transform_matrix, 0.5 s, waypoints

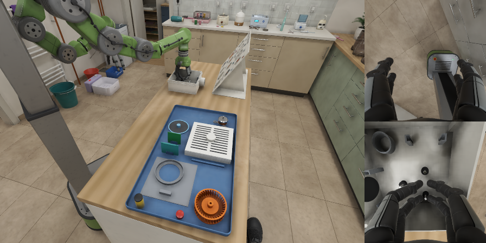R 630 -126 27, -3 -2 -100, -56 83 0, 7, tips 18 -11 146, 18 11 147, -18 11 146, -18 -12 147. L 372 268 56, 0 0 -100, 0 -100 0, 126, tips 18 74 147, 18 -74 147, -18 -74 147, -18 74 147. Base. Camera -90 -942 581, 51 58 -64, 76 -65 1
right matrix: -0.831 -0.556 -0.027 0.630 -0.556 0.831 -0.020 -0.126 0.033 -0.002 -0.999 0.027; gripper: 0.007; thumb: 0.018 -0.011 0.146; index: 0.018 0.011 0.147; middle: -0.018 0.011 0.146; ring: -0.018 -0.012 0.147
left matrix: 1.000 0.000 -0.001 0.372 0.000 -1.000 -0.001 0.268 -0.001 0.001 -1.000 0.056; gripper: 0.126; thumb: 0.018 0.074 0.147; index: 0.018 -0.074 0.147; middle: -0.018 -0.074 0.147; ring: -0.018 0.074 0.147
base: 0.000 0.000 0.000

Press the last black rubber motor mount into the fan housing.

right matrix: -0.831 -0.555 -0.031 0.631 -0.555 0.832 -0.022 -0.126 0.038 -0.001 -0.999 0.032; gripper: 0.008; thumb: 0.018 -0.012 0.146; index: 0.018 0.012 0.147; middle: -0.018 0.013 0.147; ring: -0.018 -0.011 0.147
left matrix: 1.000 -0.001 0.000 0.373 -0.001 -1.000 0.000 0.268 0.000 0.000 -1.000 0.056
